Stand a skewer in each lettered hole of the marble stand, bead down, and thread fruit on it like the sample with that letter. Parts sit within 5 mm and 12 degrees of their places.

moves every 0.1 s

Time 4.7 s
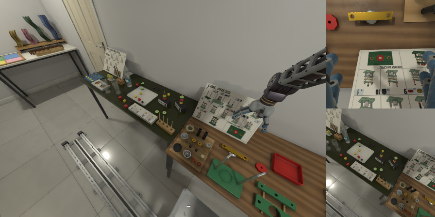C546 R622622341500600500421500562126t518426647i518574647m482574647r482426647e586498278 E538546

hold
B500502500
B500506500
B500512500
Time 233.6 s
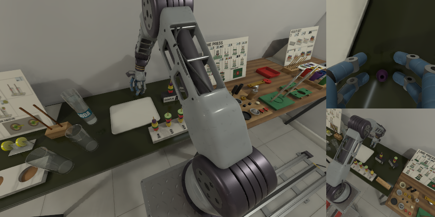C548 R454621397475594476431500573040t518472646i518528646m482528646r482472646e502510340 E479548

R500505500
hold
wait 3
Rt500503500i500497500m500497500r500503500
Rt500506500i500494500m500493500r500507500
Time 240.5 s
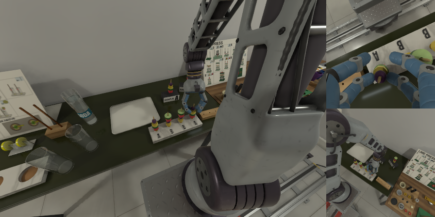C548 R538599336510591459401512503030t518477646i518522646m482517645r482482645e535471299 E479548

Rm500506500r500496500
R500499500500500502500m500505501r500495502
R501494499504500507500r500495502
R503488498507500511500m500502501
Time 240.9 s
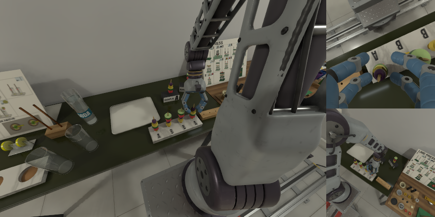C548 R538599336508591460401510503032t518476646i518524646m482523646r482478645e536470297 E479548

R502480498506500509500
R501477499
R500479499
R499486499
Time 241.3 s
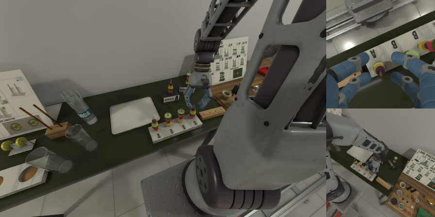C548 R538589335498594466400500503033t518476646i518524646m482524646r482476646e538467286 E479548

hold
R500499500
hold
hold
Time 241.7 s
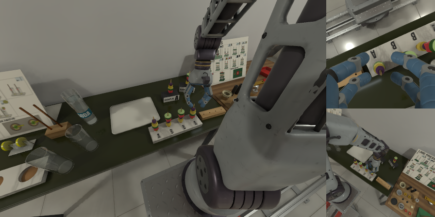C548 R538588335499594466400500503033t518476646i518524646m482524646r482476646e538467285 E479548

R498495499500499500500t500501500i500498500m500499500r500501500
R494492498500497500500t500505500i500495500m500496500r500504500
R487494496500493500500
R480498493499489500500t500505500i500495500m500496500r500504500
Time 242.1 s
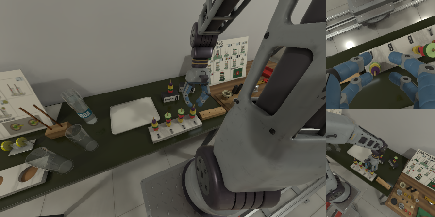C548 R534585334501594466400500496024t518480646i518520646m482521646r482479646e537467283 E479548

R476499491499485500500t500505500i500495500m500496500r500504500
R476499490499483500500t500505500i500495500m500496500r500504500
R477500490500483500500t500505500i500495500m500496500r500504500
R478501491500483500500t500505500i500495500m500496500r500504500
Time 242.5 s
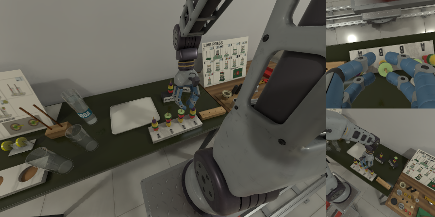C548 R524585330510594467404500471012t518486646i518514647m482516646r482483646e534466280 E479548

R477500492499483500500t500505500i500495500m500496500r500504500
R476500492499483500500t500505500i500495500m500496500r500504500
R476500492499483500500t500505500i500495500m500496500r500504500
R476499493499482501500t500505500i500495500m500496500r500504500
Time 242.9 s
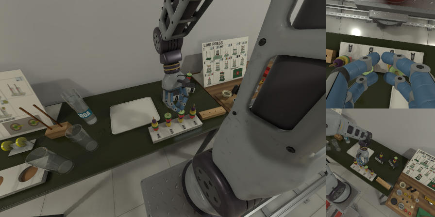C548 R515585327518593469413500450001t518492646i518509647m482512646r482488646e530466279 E479548

R476499493500482501500t500504500i500495500m500496500r500504500
R476499492500483500500m500496500r500505500
R476500492499483500500m500496500r500505500
R475501492499483500500m500496500r500505500
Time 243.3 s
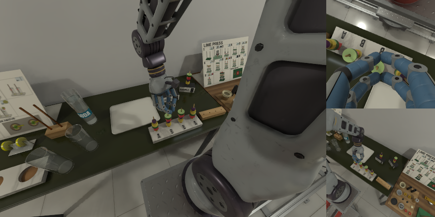C548 R505585324526593474430500429000t518494647i518507648m482508646r482493647e527466278 E479548

R475501493500483500500t500504498i500493497m500497498r500503498
R475501494500483500500t500508497i500488495m500492496r500508496
R476503494499483500500t500512494i500483491m500487493r500513493
R477506493499484500500t500512494i500482491m500486493r500514493
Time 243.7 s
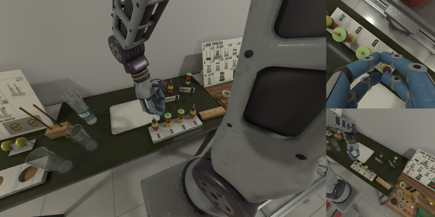C548 R493586321533593482453500412000t518495647i518506647m482506645r482495646e522467278 E479548

R483513495500489500500m500487494
R491519497500494500500r500513494
R496518499
R499511500
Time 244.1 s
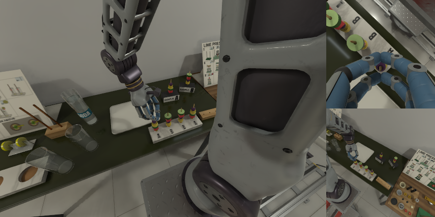C548 R489593320535593485461500408000t518495647i518506647m482506645r482495646e516469282 E479548

R500505500
hold
hold
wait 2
R504500499
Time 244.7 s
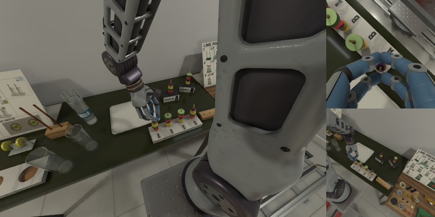C548 R490594320534593485460500408000t518495647i518506647m482506645r482495646e516469282 E479548

R508499498
R509499498
R508499498
R506500498
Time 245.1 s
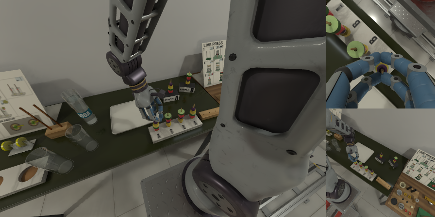C548 R493593319534593485460500408000t518495647i518506647m482505645r482495646e518468281 E479548

R505500497
hold
hold
hold
R499500500
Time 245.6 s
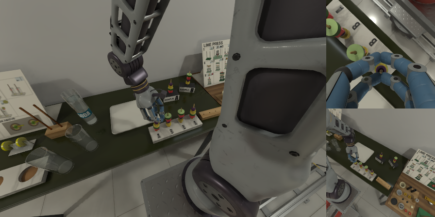C548 R494593318534593485460500408000t518495647i518506647m482505645r482495646e519468280 E479548

R498501501
R498501501
hold
R499500500
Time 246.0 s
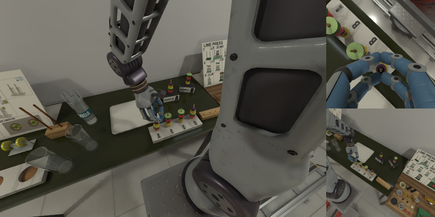C548 R494594319534593485460500408000t518495647i518506647m482506646r482495646e518468281 E479548

hold
R500500500
hold
hold
R500493500
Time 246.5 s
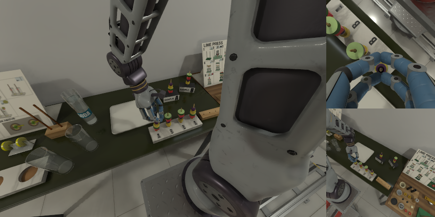C548 R493593318535593485460500408000t518495647i518506647m482506646r482495646e518468281 E479548

R500485500
R500476501
R502471503
R509477506
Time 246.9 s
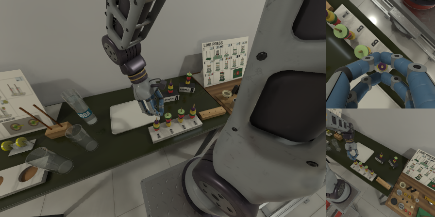C548 R494583319534593485460500408000t518495647i518506647m482506646r482495646e523466276 E479548

R517489510
R523503514500501500500
R526515516
R521524513
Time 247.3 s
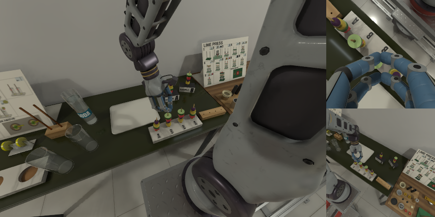C548 R504586325534593484459499409000t518495647i518506647m482506646r482495646e526466276 E479548

R513526508
R505520503
R501512500
R500505499
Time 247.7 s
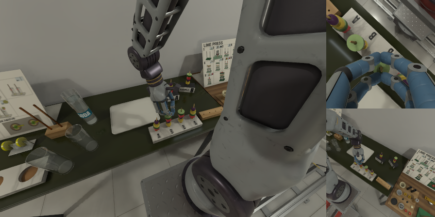C548 R506593326534593485460500409000t518495647i518506647m482506646r482495646e523467282 E479548

hold
hold
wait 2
R503501498
R506501497
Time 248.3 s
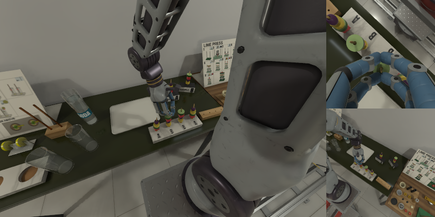C548 R507593326534593485460500409000t518495647i518506647m482506646r482495646e523467282 E479548

R507501497
R506500498
R505500498
R504500498
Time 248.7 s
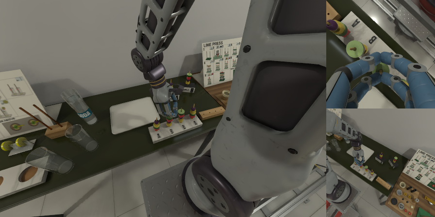C548 R509594325534593485460500409000t518495647i518506647m482505645r482495646e524467280 E479548

hold
R501500499
hold
R500500500
